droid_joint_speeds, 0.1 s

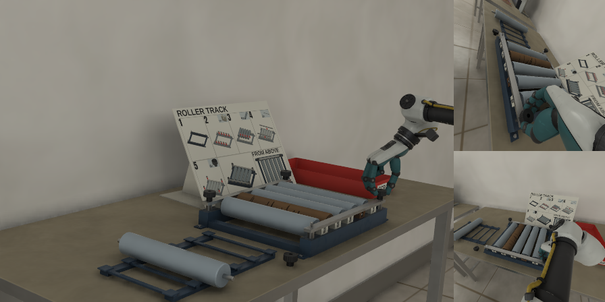R joints 18 61 60 88 -74 -63, 411 -605 91, 0 0 -100, 84 55 0, 21, tips 14 29 124, 24 66 125, 4 65 125, -10 43 56, -22 42 51. Torso joints 430. Base. Camera 100 1214 532, 38 -90 -19, -92 -40 5

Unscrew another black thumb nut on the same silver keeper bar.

[0.50, -0.17, -0.53, -0.22, -0.43, -0.68, 0.93, 0.000, 0.000, 0.000, 0.000, 0.000, 0.000, 0.000, 0.000, 0.000, 0.000, 0.000, 0.000, 0.000, 0.000, 0.000, 0.000, 0.000, 0.000, 0.00]
